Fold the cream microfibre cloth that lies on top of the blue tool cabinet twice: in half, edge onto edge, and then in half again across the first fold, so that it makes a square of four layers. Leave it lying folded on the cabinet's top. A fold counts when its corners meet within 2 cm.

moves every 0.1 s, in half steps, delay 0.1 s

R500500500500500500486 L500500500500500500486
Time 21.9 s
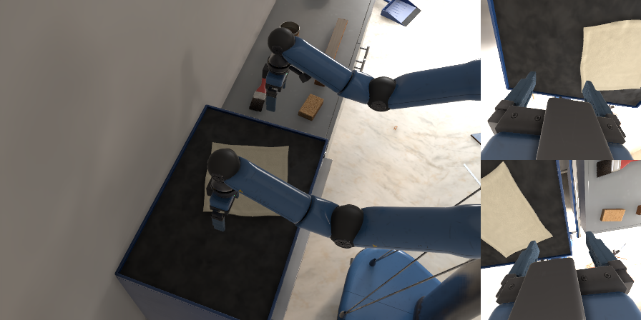C557 R527768486500600500534500594094e599734460 L491768384500600500534500594094e563734359

R505506491502498507500 L515504508502498507500
R509518478504494517470 L536512522504494517470
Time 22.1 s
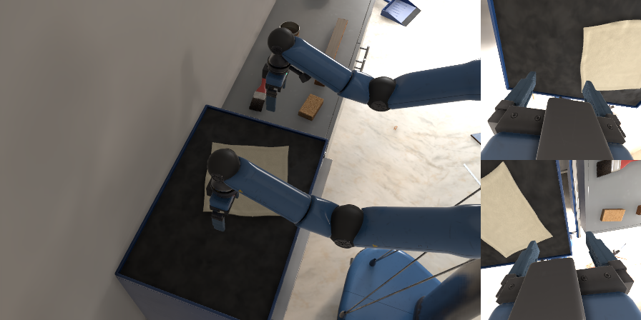C557 R527769485498600501533500594094e600736460 L492769385498600501533500594094e564736359

R516530468504490522500 L557524533504490522500
R521536462507488528460 L568530538505488527471
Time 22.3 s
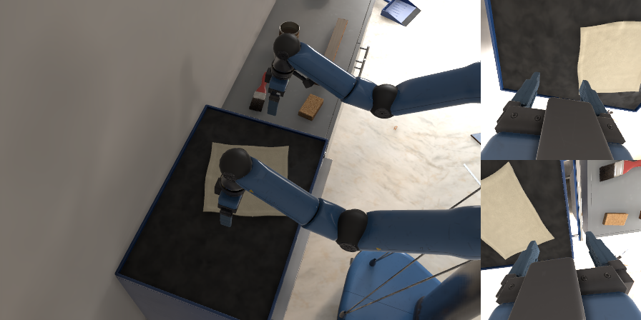C557 R529773481487599502528501596073e606743457 L499772390487599502528502596059e572744359

R521542459507488531471 L573536542507488531500
R519546458506488532476 L573542542506488532490
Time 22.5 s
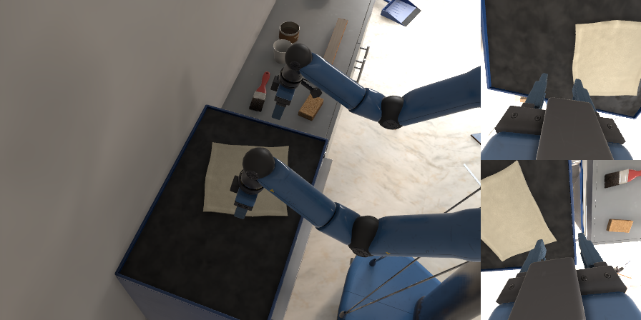C557 R531778476474597504524502597045e614752453 L508776394474597504523502597044e583753359

R518548457504488531500 L570546542507488531500
R517552458506488529493 L567550542507490531493
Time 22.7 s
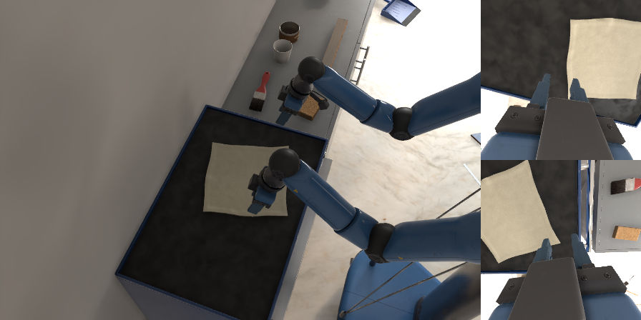C557 R533783471463593505519502598035e623759449 L515782399463593505519502598036e595761357

R517552461506488529500 L565552538506490529500
R518552460506490529495 L564556537505488527495
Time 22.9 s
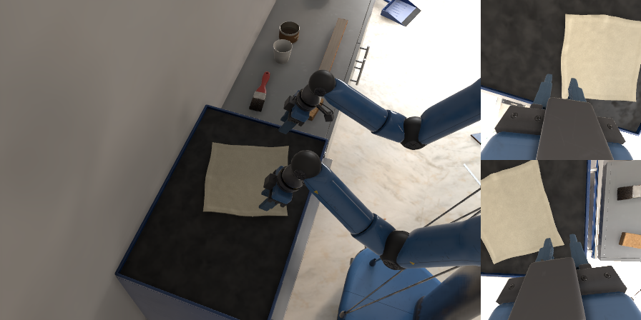C557 R535789467453588505514502599030e633764445 L522788403453588505514502599030e605766355

R517550464505490527500 L560556536505490527500
R516548468505492524500 L555554531505492524500
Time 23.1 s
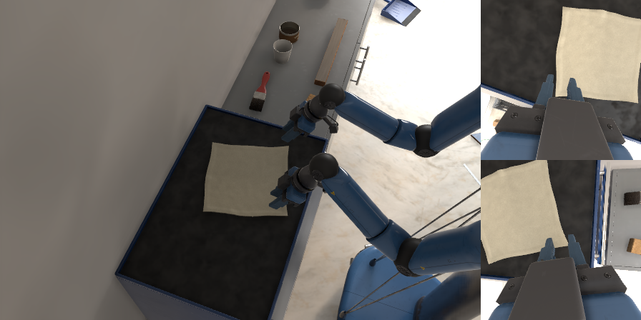C557 R537795463444583505511501599030e642768442 L529794407444583505511502599030e614769351

R512542473504492520500 L545546525504494520500
R509534478502494515500 L533538520505494515500
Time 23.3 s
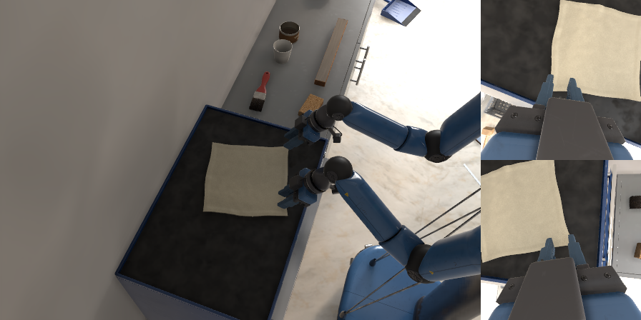C557 R538798461440580505508500600030e649770440 L533797409439579504508501600030e620770349

R506522487502496510500 L522526515503496508500
R503508494502498504503 L509512505500500503503
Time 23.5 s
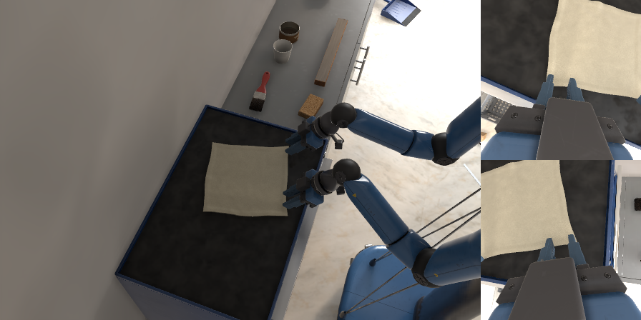C557 R539801459436577504507500600030e653771439 L535801411436577504507500600030e622771347

hold
L500500500500500500500
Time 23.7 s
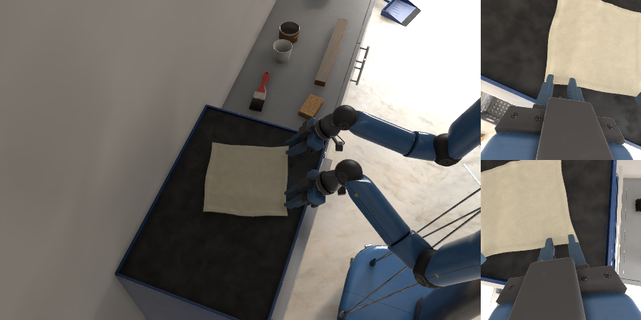C557 R539801459436577504507500600031e653771439 L536801411436577504507500600030e622771347

R500500500
R500500500500500500495 L500498500500500500497
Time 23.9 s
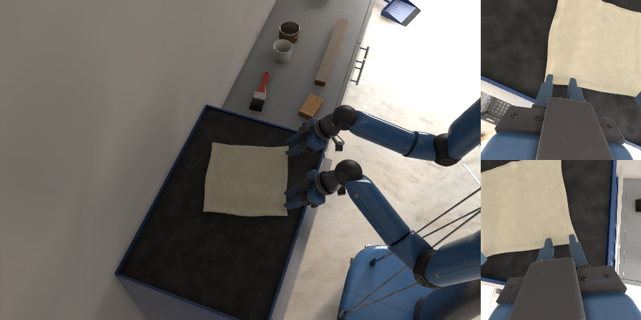C557 R539801459436577504507500600033e653771439 L536801411436577504507500600033e622771347

hold
hold
R499502501500500500505 L499502501
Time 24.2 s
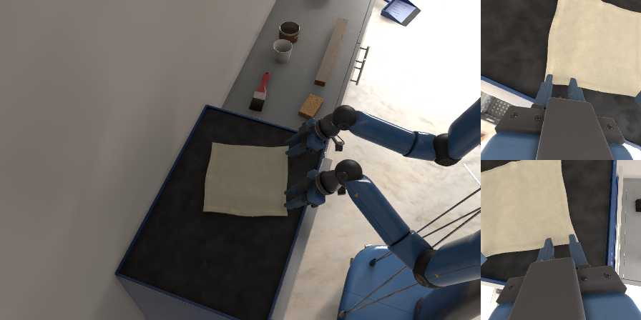C557 R539801459436577504507500600030e653771439 L536801411436577504507500600033e622771347

R489512503 L489512501500500500505
R482522505 L480522501500500500515
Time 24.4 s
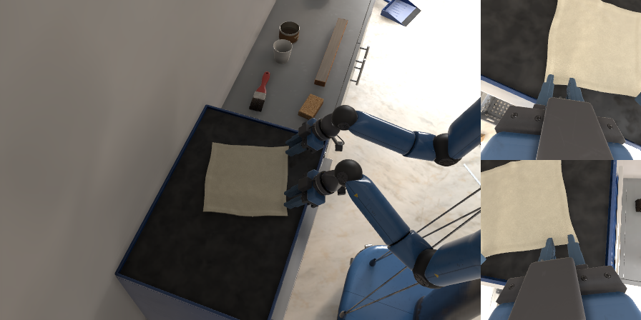C557 R538801459436577504507500600028e652771439 L535801411436577504507500600028e622771347

R480526504 L479526500
R483524504 L483526501
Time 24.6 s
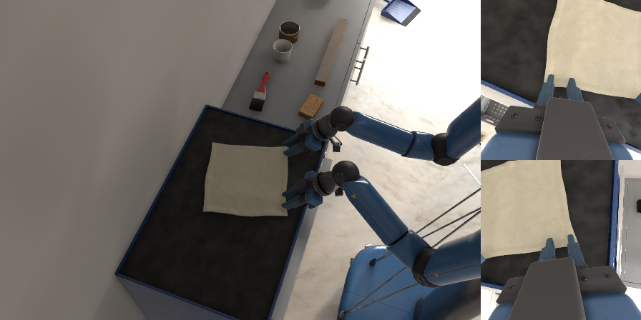C557 R536804460436577504507500600028e650771440 L533804411436577504507500600028e621771348

R489520501 L489520501
R496516499 L494514500500500500489
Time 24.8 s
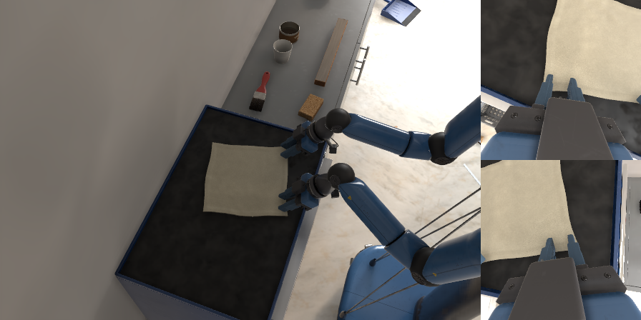C557 R534808460436577504507500600028e649770440 L531808411436577504507500600044e620771348

R499510499 L500510500
R501510499500500500490 L501508499500500500490
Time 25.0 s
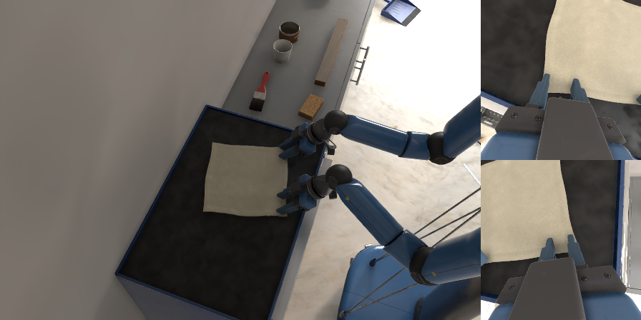C557 R534808460436576504507500600028e649770440 L530808411436577504507500600044e620770349

R501512499 L500510500500500500490
R501512499499500499490 L499512499500500500490
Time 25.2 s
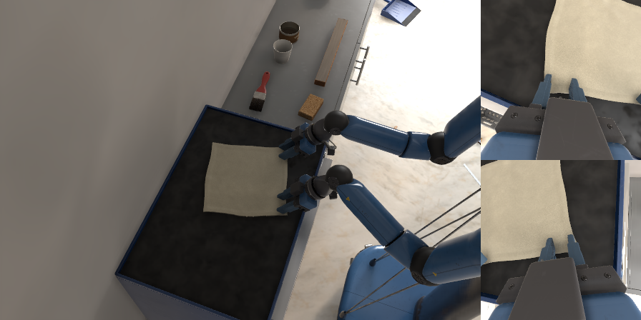C557 R534808460435576505507500600028e649770440 L531808411435576505507500600028e620770348

L500510500499500499490
R500510500500500497490 L499508501500500497490
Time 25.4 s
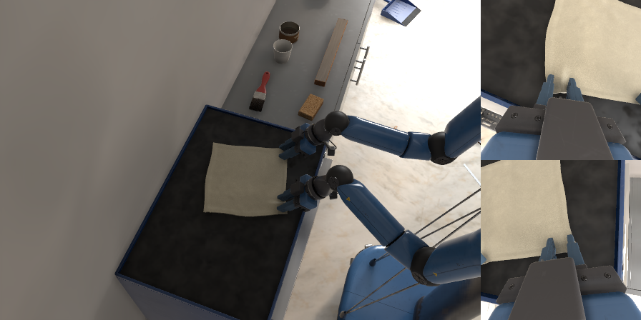C557 R534808460435576504507500600018e649770440 L531808411435576505507499600033e620770348

R501512499500500497491 L499510501500500497490
R500512497500500497491 L499512501499500499490
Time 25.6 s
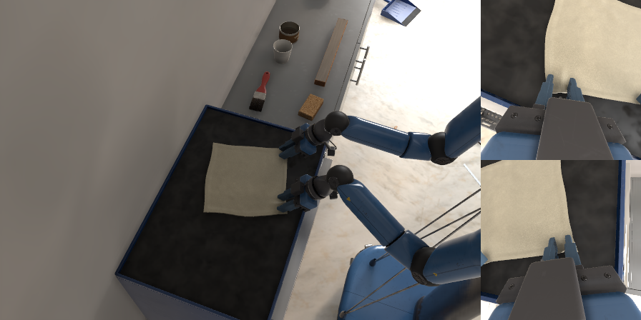C557 R534808460435576504507500600018e649770440 L531808412435576505507499600019e620770349

R500512497500500497492 L500510500497500497491
R501510499500500497495 L500508500497500497491
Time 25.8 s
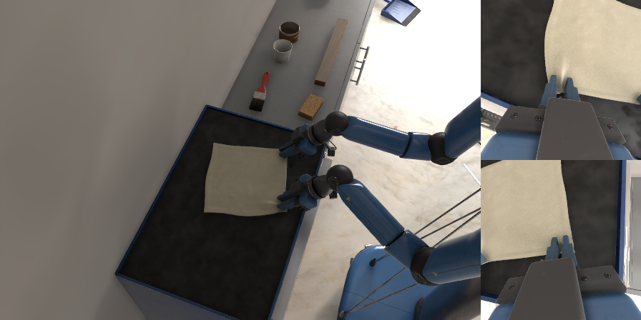C557 R534808459435576504507500600009e649770440 L531808412435576505507499600019e620770349

R500510500500500497495 L499508499499500499491
L499508499499500499495
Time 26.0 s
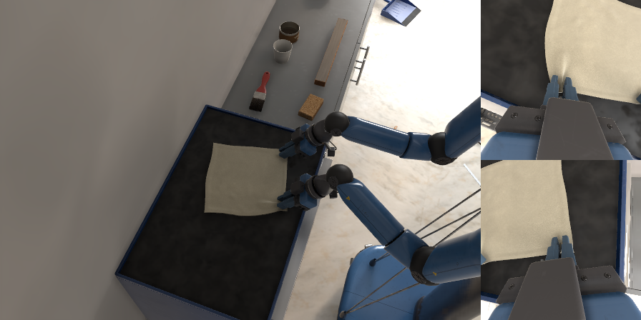C557 R534808459435576504507500600004e649770440 L531808412435576505507500600011e620770349

L499508499499500499495
hold
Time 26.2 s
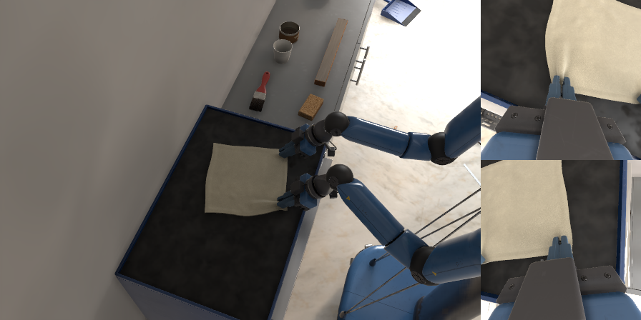C557 R534808459435576504507500600004e649770440 L531808412435576505507500600008e620770349

R501510501500500497490
hold
hold
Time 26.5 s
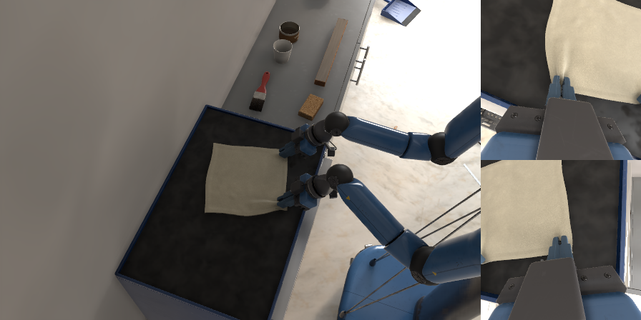C557 R534808459435576504506500600004e649770440 L531808412435576505507500600008e620770349

R496486502 L494484497
R490458502 L489458498
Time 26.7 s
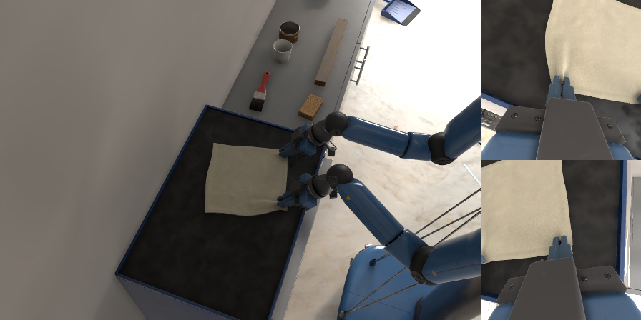C557 R534807459436576504506500600003e649770440 L530807412435576505507500600007e620770349

R485432502 L484432499
R487416502 L489418498
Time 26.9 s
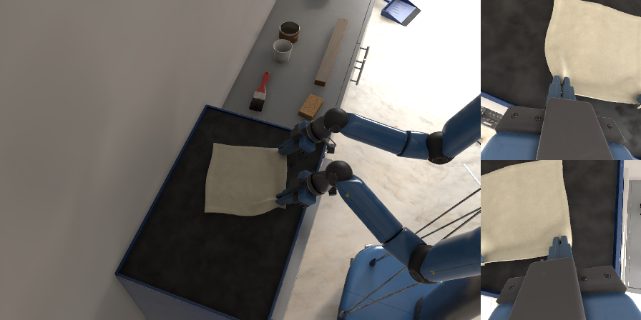C557 R532800459436577504506500600003e646770440 L529800412436576505507500600007e618770350

R493404502 L493406499500498503500
R496398502 L497400497
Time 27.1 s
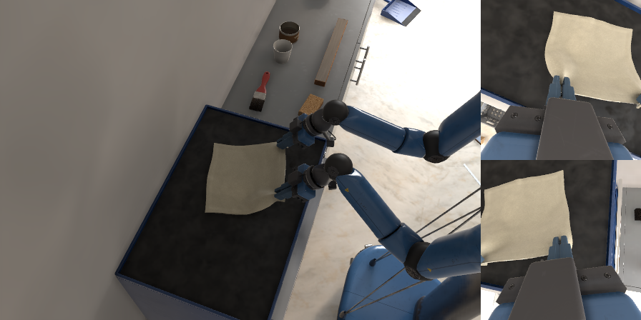C557 R531790459436577504506500600003e643769441 L528790412435576505507499600007e616769352

R500396500 L499398499499500501500
R501396501 L501400499499500501500
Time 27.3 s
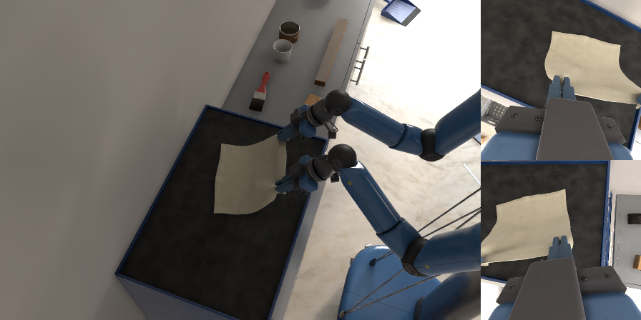C557 R531776459436577504506500600003e639767442 L528775412435575505507500600007e614768355

R504398501 L506400500500500503500
R510400501 L510402498499500504500
